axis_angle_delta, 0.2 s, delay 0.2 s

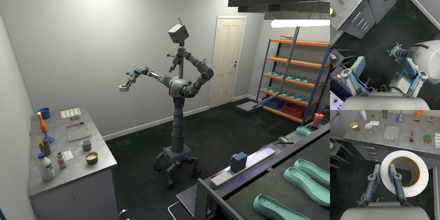R 548 -235 1299, 73 25 -64, 31 -95 -2, 21. L 228 194 1531, 33 -29 -90, -71 -70 -4, 96. Base. Camera 1156 1740 1972, -44 -79 -43, -87 49 0

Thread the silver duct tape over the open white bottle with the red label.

right position: 0.3 0.4 0.0; rotation: -0.97 0.24 0.04 0.3; gripper: 0.1
left position: 0.4 0.5 -0.1; rotation: -0.67 0.74 0.01 0.3
base: 4.8 3.4 0.3
